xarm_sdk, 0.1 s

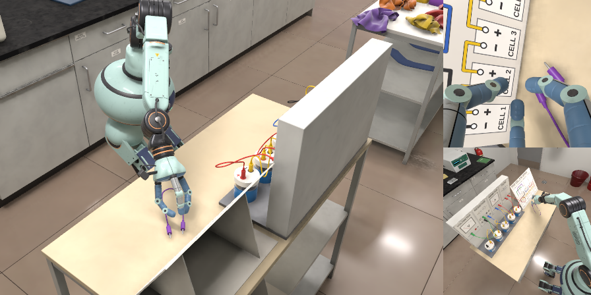R 484 -591 74, 58 -45 -68, -54 41 -74, 24, tips 0 -21 147, 18 10 146, -17 10 146. Base. Camera 994 -1332 984, -36 70 -61, 88 48 2
arm.set_servo_cartesian([484.5, -591.5, 73.8, -132.6, -0.2, -127.7])
arm.set_gripper_position(146)
arm.move_thumb(0.0, -20.5, 146.6)
arm.move_index(17.5, 9.8, 146.1)
arm.move_middle(-17.1, 10.2, 146.2)
base.move(0.0, 0.0, 0.0)

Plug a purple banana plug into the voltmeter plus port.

arm.set_servo_cartesian([484.2, -591.4, 73.2, -132.6, -0.2, -128.2])
arm.set_gripper_position(148)
arm.move_thumb(0.0, -20.8, 146.1)
arm.move_index(17.9, 9.9, 146.3)
arm.move_middle(-17.9, 10.3, 146.2)
